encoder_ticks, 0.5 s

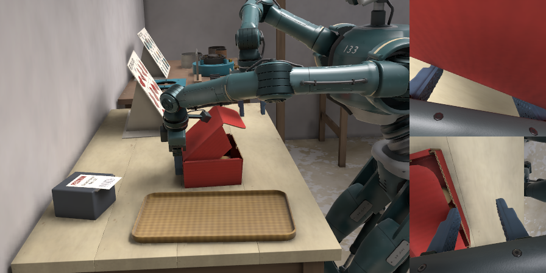R joints 121 24 -110 111 -63 75 -12, 367 -54 167, -4 0 -100, -100 0 4, 50. L joints 93 6 -111 51 -58 63 36, 590 -9 47, 0 -34 -94, 0 94 -34, 90. Torso joints 326. Base. Camera 579 1367 538, -5 -95 -30, -100 6 -4
3428,2319,796,3316,1335,2904,1916,50,3107,2119,783,2627,1393,2768,2459,90,326,0,0,2048

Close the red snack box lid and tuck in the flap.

3469,2315,789,3223,1260,2913,1853,50,3108,2118,783,2628,1393,2768,2459,90,325,0,0,2048
